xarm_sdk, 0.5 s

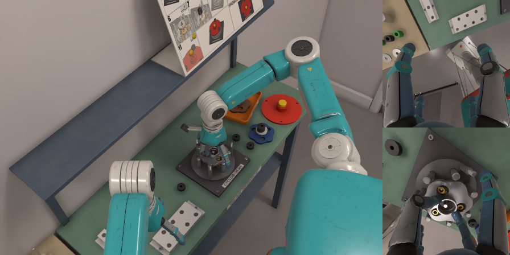R 379 -401 81, -1 0 -100, -62 -79 0, 28, tips 0 -19 122, 76 0 122, 0 22 122, -76 0 122. L 419 17 322, 0 0 -100, 0 -100 0, 126, tips 0 73 123, 73 0 123, 0 -73 123, -73 0 123. Camera 197 328 1100, 21 -61 -77, -96 -27 -5
right.set_servo_cartesian([379.0, -401.3, 80.7, 180.0, 0.4, -38.1])
right.set_gripper_position(188)
right.move_thumb(0.0, -19.1, 122.5)
right.move_index(76.0, 0.0, 121.9)
right.move_middle(0.0, 22.3, 122.3)
right.move_ring(-75.9, 0.0, 121.9)
left.set_servo_cartesian([419.1, 16.8, 322.3, 180.0, 0.1, 0.0])
left.set_gripper_position(850)
left.move_thumb(0.0, 72.7, 123.1)
left.move_index(72.8, 0.0, 123.1)
left.move_middle(0.0, -72.8, 123.1)
left.move_ring(-72.8, 0.0, 123.1)

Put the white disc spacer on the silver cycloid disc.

right.set_servo_cartesian([379.7, -401.3, 69.5, 180.0, 0.4, -38.1])
right.set_gripper_position(87)
right.move_thumb(0.0, 8.8, 104.5)
right.move_index(75.9, 0.0, 122.0)
right.move_middle(0.0, -16.7, 92.3)
right.move_ring(-75.8, 0.0, 122.0)
left.set_servo_cartesian([418.7, 17.0, 322.5, 180.0, 0.1, 0.0])
